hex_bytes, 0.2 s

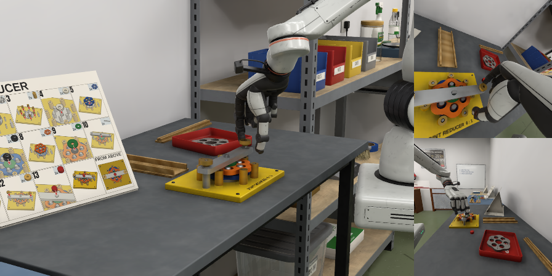R 110 409 1644, -1 100 1, -36 -1 93, 51, tips 21 21 176, 22 125 178, 8 62 105, -14 57 92, -31 55 84. Base. Camera 501, 0 24 97, 100 0 0

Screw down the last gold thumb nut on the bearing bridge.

7317657FD800800800A728007EA80D7F47EC8017FC7FF80D80080080F800800800800800800
